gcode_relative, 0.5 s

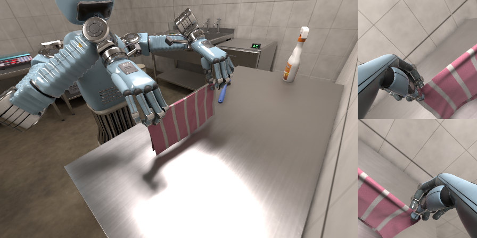R 601 -121 163, 0 0 -100, 100 -8 0, 0, tips 16 77 125, 25 90 127, 7 90 127, -11 90 122, -28 93 106. L 622 141 164, 0 0 -100, -99 16 0, 0, tips 16 -79 126, 25 -92 127, 7 -93 127, -11 -90 122, -28 -93 106. Camera 908 -328 411, -57 57 -58, 73 68 -6

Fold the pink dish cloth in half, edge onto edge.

T1 G91 G1 X66.8 Y-5.3 Z-40.8 A0.0 B0.0 C0.0 S0.5
T2 G91 G1 X66.6 Y-5.2 Z-41.5
